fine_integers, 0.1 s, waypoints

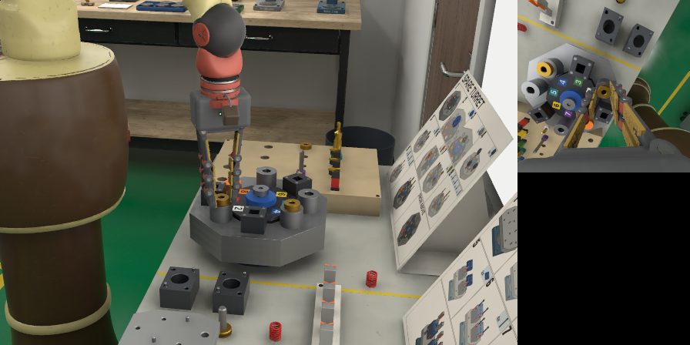R 327 -441 90, 1 0 -100, -100 -4 -1, 26. Base. Camera 119 -1421 572, 25 88 -41, 97 -26 2
32660,-44117,9009,-22552,21757,-47,2621,0,0,0

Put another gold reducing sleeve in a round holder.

32614,-44052,8797,-22563,21766,-14,3532,7,-32,6
